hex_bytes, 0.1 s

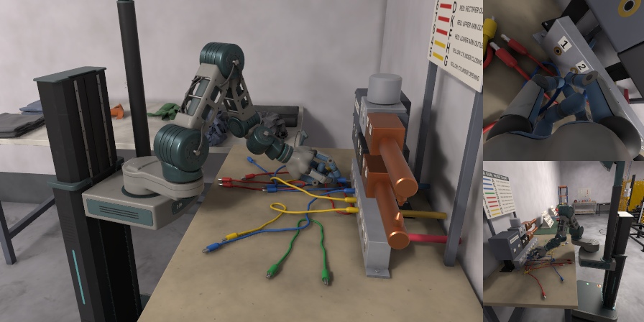R 273 556 1196, 87 50 -2, -2 0 -100, 3, tips 0 -11 159, 19 0 160, 0 11 157, 23 0 98. Base. Camera 601, -1 38 93, 100 2 0

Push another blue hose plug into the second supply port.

7FF80E819800800800FFF800800800800800800800800800800800800800800800
